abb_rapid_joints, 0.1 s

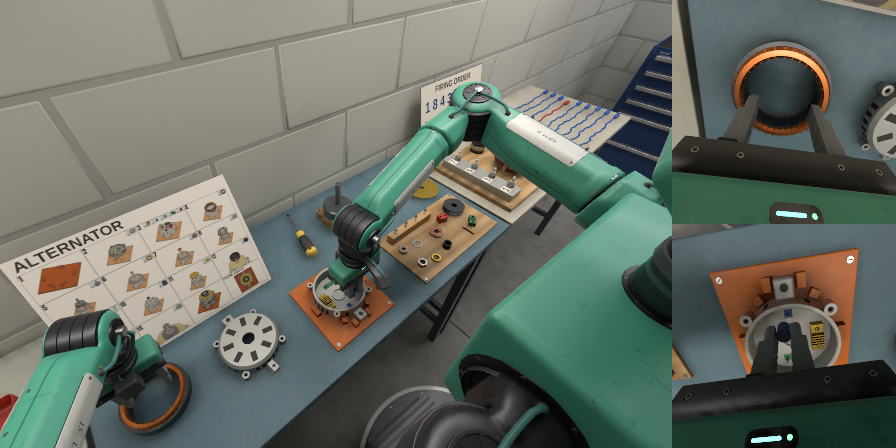R joints 99 3 -106 107 -85 73 95, 418 97 72, -1 -1 -100, -11 99 -1, 15. L joints 94 86 -103 106 -93 81 25, 473 541 61, 0 0 -100, 7 -100 0, 56. Torso joints 642. Base. Camera 112 369 700, 57 -41 -71, -58 -82 1
T_ROB_R: MoveAbsJ [99.2,3.5,-106.2,107.1,-85.4,72.6,95.0], vmax, fine, tool0;
T_ROB_R: g_MoveTo 14.8;
T_ROB_L: MoveAbsJ [93.8,85.5,-103.3,106.0,-92.6,80.9,24.8], vmax, fine, tool0;
T_ROB_L: g_MoveTo 55.9;
Set_torso [642.1];
Set_base [0.0,0.0,0.0];

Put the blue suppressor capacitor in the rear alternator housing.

T_ROB_R: MoveAbsJ [98.7,2.5,-106.4,106.2,-86.1,72.1,96.7], vmax, fine, tool0;
T_ROB_R: g_MoveTo 0.1;
T_ROB_L: MoveAbsJ [93.8,85.5,-103.3,106.1,-92.6,80.9,24.9], vmax, fine, tool0;
